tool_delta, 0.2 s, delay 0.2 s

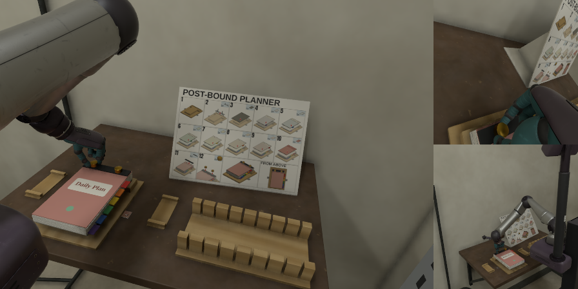R -333 512 670, -1 100 1, 86 0 50, 8, tips 15 30 124, 16 60 125, 7 45 62, -10 43 56, -22 41 51. Base. Camera 592, 4 53 84, 100 -7 0

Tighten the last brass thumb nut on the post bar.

R501497499499499620492t502516495i503485494r500500500l501499501 B500500500
